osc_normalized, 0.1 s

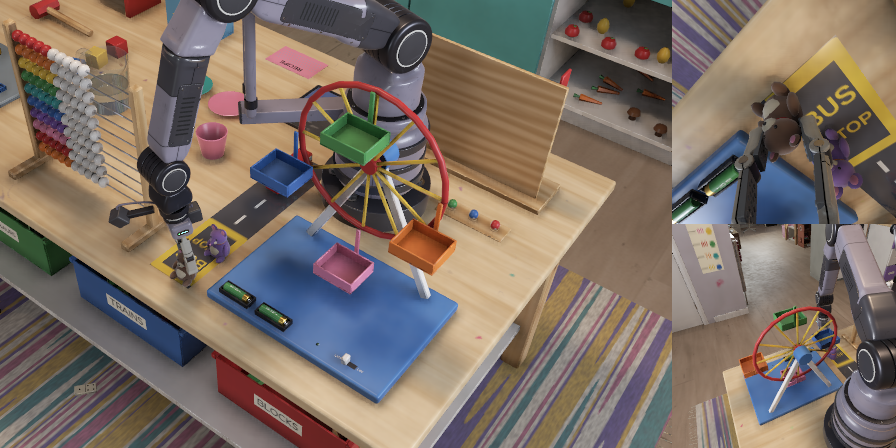R 185 -351 54, -7 10 -99, -95 -30 4, 26. Camera 1133 -307 1008, -72 15 -68, 15 99 6

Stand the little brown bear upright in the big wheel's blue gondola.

[-0.002, 0.016, 0.107, 0.001, 0.000, -0.015, 0.69]
